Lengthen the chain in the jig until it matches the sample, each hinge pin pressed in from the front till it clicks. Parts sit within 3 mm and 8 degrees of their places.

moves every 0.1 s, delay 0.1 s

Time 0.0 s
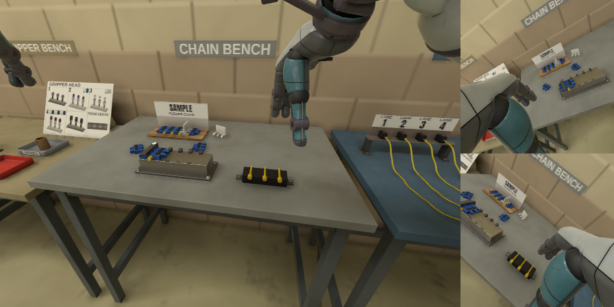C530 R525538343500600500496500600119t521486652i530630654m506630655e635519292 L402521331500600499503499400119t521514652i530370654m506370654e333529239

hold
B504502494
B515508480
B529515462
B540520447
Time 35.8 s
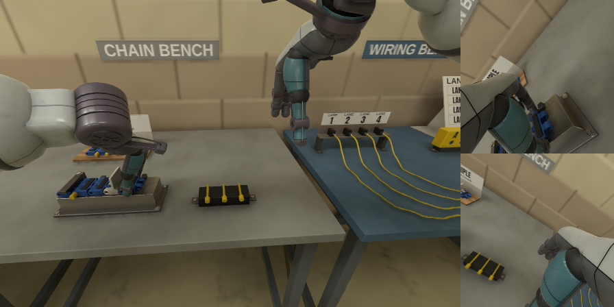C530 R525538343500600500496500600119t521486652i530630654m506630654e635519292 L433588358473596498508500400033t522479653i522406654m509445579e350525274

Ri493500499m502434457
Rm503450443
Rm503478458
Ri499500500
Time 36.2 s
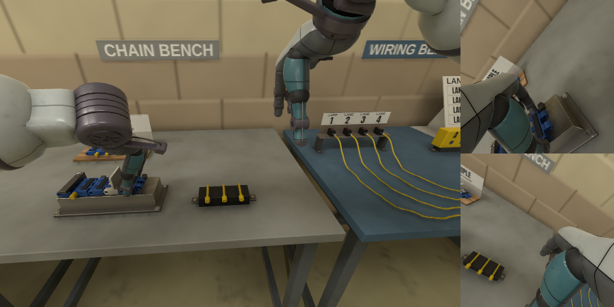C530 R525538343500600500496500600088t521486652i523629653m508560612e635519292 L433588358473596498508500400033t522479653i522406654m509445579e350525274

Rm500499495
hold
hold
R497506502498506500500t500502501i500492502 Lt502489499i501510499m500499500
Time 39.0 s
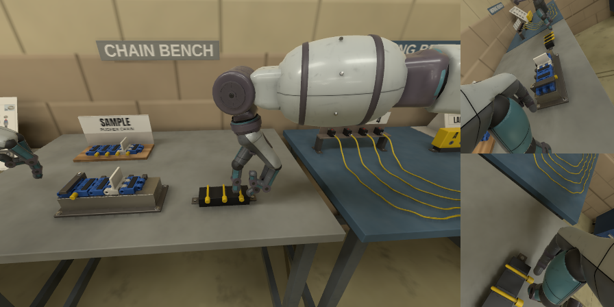C530 R507587353463592490593538505005t522539652i524573654m509555592e605516313 L361583352500600502408501460043t521486653i521399655m509446593e330540234

Rt500506499i500496499m500500497 L495528500
Rt501511497i502489497m500499496 L500515499
Rt500498501i500504501m500500501
hold
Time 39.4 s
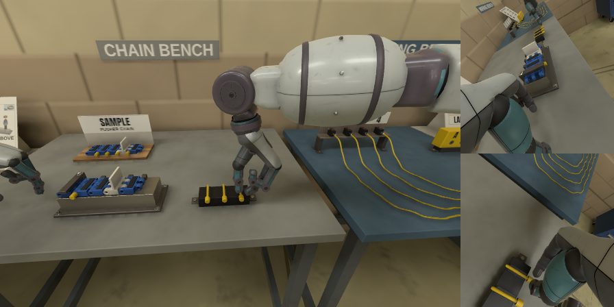C530 R507587353463592490593538506000t522546651i525568652m509554589e605516313 L358593352500600500407500464043t521486653i521399655m509446593e331541236

Rt499493502
R500502500i499503500
R497508499
R495515498
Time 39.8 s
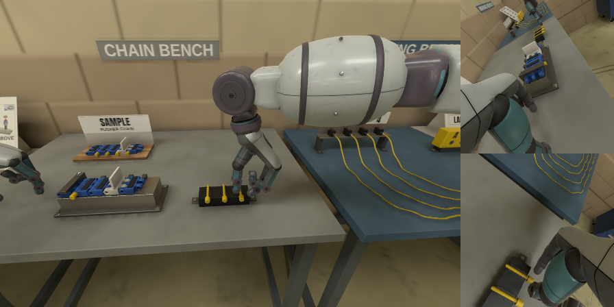C530 R506588353463592490593538506007t521538653i524578655m509554592e605516313 L358593352500600500407500464043t521486653i521399655m509446593e331541236

R496517499500501500500
R499514500
R500508500
hold
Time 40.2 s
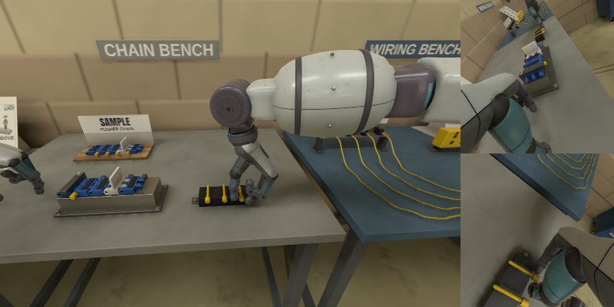C530 R505594352463592490593538505008t521538653i523578655m509554593e604519314 L358593352500600500407500464043t521486653i521399655m509446593e331541236

L500500500
hold
Rt500502500i500499500
Rt500505500i501496500
hold
Rt500504500i500496500
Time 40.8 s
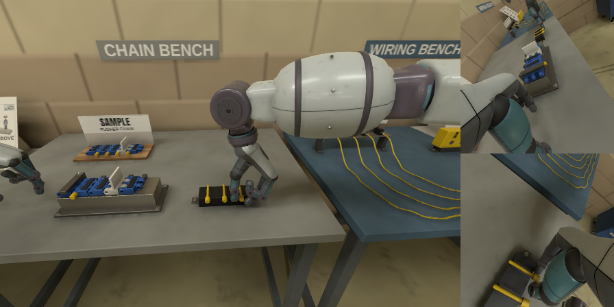C530 R505594352463592490593538505005t521540653i524577655m509554593e604520315 L358593352500600500407500464043t521486653i521399655m509446593e331541236

Rt500504500i500496500
Rt500499500i500496500
Rt500501500i500499500
Rt501505498i501496498m500500498
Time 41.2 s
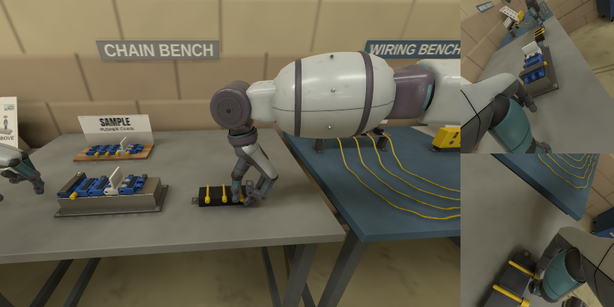C530 R505594352463592490593538505000t521543653i524573655m509554593e604520315 L358593352500600500407500464043t521486653i521399655m509446593e331541236

R500498500t501507498i501495498m500499496
R500487499t500507498
R498475497t500506499m500500496e499484496
R488466493t500505499m500500496
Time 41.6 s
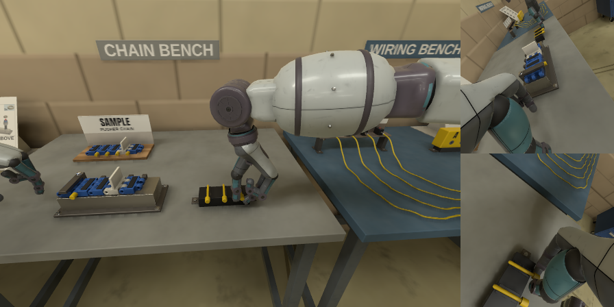C530 R505592352463592490593538505000t522544653i524573655m509554589e604519314 L358593352500600500407500464043t521486653i521399655m509446593e331541236

R475465490i501494499m500500496
R460476489m500500496
R451488488499501499500e458490514
R447497488t501505499m500501497e453482511
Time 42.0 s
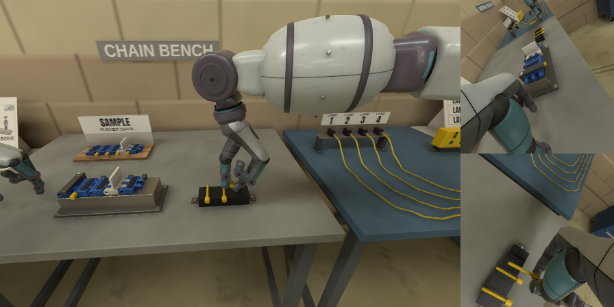C530 R496579348463592491593538505000t521545653i524573655m509554584e596512316 L358593352499600500407500464043t521486653i521399655m509446593e331541236

R447499488499501500500e449476507
R447499487e451482506
R447499486500501501500
R447499487500501501500
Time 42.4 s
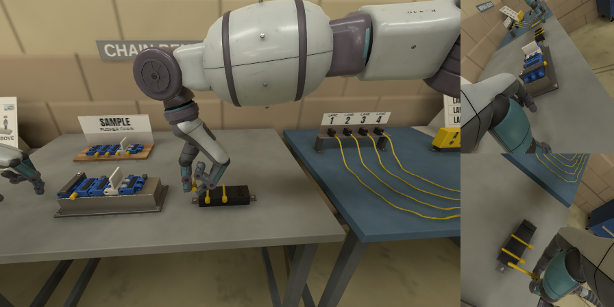C530 R473579342464593490593537503000t521545653i524573655m509555581e575504319 L358593352500600500407500464043t521486653i521399655m509446593e331541236

R448500488e452497504
R447500488499501501500e448485497
R447500487e446477491
R447499486500502500500e445478488
